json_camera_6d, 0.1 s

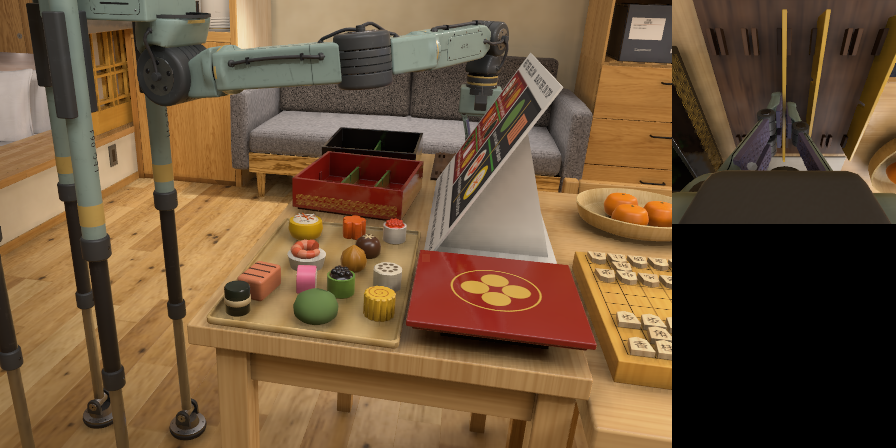R 301 -151 1323, -2 93 37, 98 10 -18, 3. Base. Camera 1133, 2 -93 -37
{"arm": {"position": [0.301, -0.151, 1.323], "rotation": [0.206, -0.354, 0.912, 0.978, 0.098, -0.183], "gripper": 0.003}, "base": [0.000, 0.000, 0.000]}

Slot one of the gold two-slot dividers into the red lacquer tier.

{"arm": {"position": [0.303, -0.183, 1.309], "rotation": [0.206, -0.354, 0.912, 0.978, 0.097, -0.184], "gripper": 0.000}, "base": [0.000, 0.000, 0.000]}
